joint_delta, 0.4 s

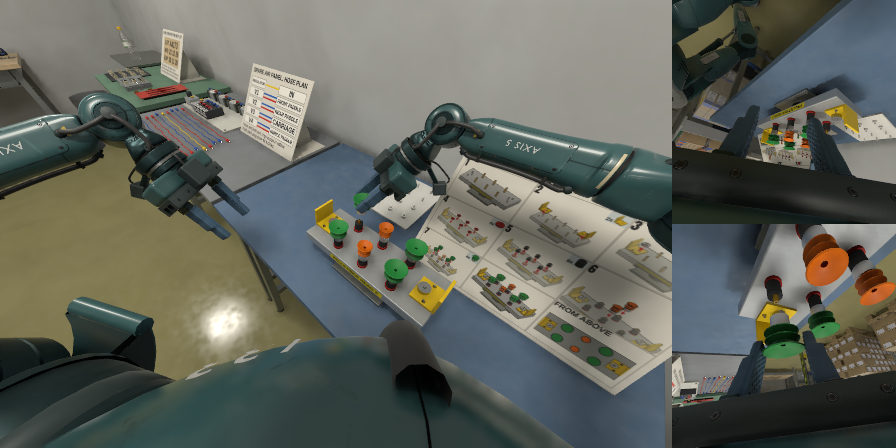R joints 91 19 -91 79 -62 61 133, 494 64 1019, -11 60 -79, -98 -17 0, 42. L joints 108 90 -104 119 -55 76 117, 342 283 1044, 0 -61 -80, 100 1 0, 54. Torso joints 410. Base. Head 15 46. Camera 107 21 1339, 67 18 -72, 26 -97 0

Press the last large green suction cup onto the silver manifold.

R481496490498488480493490 L500500500500500500500500 B500500500
